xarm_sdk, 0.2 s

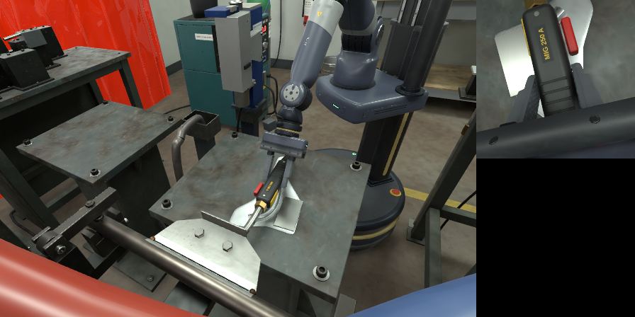R 517 357 52, 41 42 -81, 72 -69 0, 40. Camera 712 824 526, -17 -77 -62, -96 27 -7
arm.set_servo_cartesian([517.2, 357.3, 51.7, 179.9, -36.1, 46.4])
arm.set_gripper_position(308)

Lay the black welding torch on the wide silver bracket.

arm.set_servo_cartesian([517.4, 369.3, 38.6, 180.1, -36.6, 46.2])
arm.set_gripper_position(232)
